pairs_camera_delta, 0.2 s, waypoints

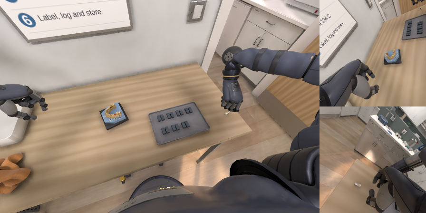R 314 -2 593, -2 57 82, 21 81 -55, 9, tips 18 30 106, 18 64 108, 6 44 74, -10 40 66, -22 39 59. L -400 19 413, 0 58 81, -43 74 -53, 11, tips 15 -29 124, 15 -66 126, 6 -43 74, -10 -40 66, -21 -39 59. Base. Camera 550, 0 -58 -81

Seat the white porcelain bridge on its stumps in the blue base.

R: position x=+23 y=+7 z=+10 rotation rx=-0.7 ry=-2.8 rz=-6.5 grip=-1 thumb thumb_x=+0 thumb_y=+0 thumb_z=+1 index index_x=+0 index_y=+0 index_z=+0 middle middle_x=+0 middle_y=+0 middle_z=+0 ring ring_x=+0 ring_y=+0 ring_z=-1 little little_x=+0 little_y=+0 little_z=+0 | L: position x=+0 y=+0 z=+0 grip=-1 thumb thumb_x=+0 thumb_y=+0 thumb_z=+0 index index_x=+0 index_y=+0 index_z=+0 middle middle_x=+0 middle_y=-1 middle_z=+0 ring ring_x=+0 ring_y=+0 ring_z=+0 little little_x=+0 little_y=+0 little_z=-1
